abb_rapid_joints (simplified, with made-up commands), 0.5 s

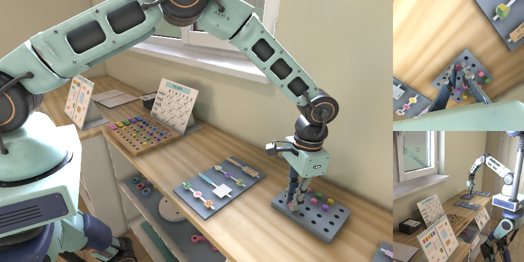R joints 6 61 -16 74 19 47 -15, 616 -159 811, 1 0 -100, 21 98 0, 15. Torso joints 380. Base. Camera 204 -481 1281, 33 82 -48, 92 -38 -2
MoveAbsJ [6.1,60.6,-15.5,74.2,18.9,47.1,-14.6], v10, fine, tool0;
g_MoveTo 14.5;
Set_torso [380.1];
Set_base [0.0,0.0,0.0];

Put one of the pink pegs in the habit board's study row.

MoveAbsJ [5.7,57.2,-16.1,74.9,18.1,49.8,-14.1], v80, fine, tool0;
g_MoveTo 8.4;
Set_base [-0.1,0.0,0.0];
